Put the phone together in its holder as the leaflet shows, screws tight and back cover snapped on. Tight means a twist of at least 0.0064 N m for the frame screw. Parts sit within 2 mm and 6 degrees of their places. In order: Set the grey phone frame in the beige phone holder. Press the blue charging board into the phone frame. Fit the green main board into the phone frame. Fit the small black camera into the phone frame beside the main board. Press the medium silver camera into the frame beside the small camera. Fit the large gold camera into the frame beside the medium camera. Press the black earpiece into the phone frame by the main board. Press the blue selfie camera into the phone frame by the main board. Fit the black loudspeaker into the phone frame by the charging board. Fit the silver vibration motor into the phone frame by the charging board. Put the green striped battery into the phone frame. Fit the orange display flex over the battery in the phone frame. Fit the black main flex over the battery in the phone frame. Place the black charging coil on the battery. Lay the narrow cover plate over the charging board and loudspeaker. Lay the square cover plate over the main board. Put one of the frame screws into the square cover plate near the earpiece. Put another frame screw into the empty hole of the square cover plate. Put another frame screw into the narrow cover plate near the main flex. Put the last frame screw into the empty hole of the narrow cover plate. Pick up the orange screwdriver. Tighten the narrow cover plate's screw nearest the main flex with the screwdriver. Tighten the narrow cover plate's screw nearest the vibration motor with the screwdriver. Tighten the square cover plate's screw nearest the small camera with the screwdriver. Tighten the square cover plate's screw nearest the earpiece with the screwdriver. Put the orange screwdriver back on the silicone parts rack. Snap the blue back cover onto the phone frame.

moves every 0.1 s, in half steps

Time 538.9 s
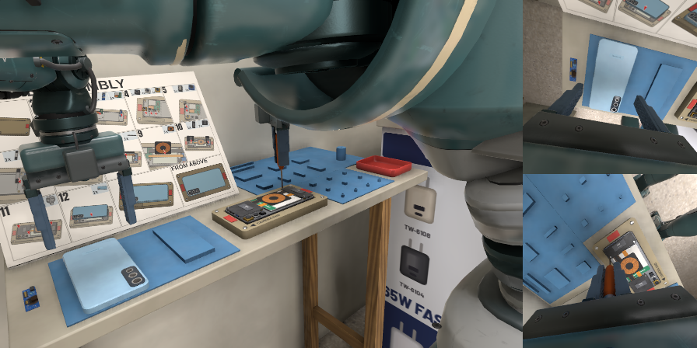C518 R507549415502600501527500404015e574501449 L440552354498600501579500561092e437491279

R500506500500480497500
R502506501500480500500
R502504501500480500500
R502504501500482500500
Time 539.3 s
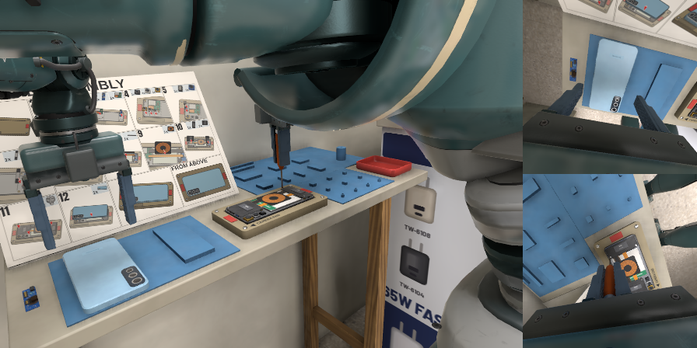C518 R507549415502600501542500409015e574501449 L440552354498600501579500561092e437491279

R500506500501482498500
R500506500501482498500
R502506501500484500500
R502504501
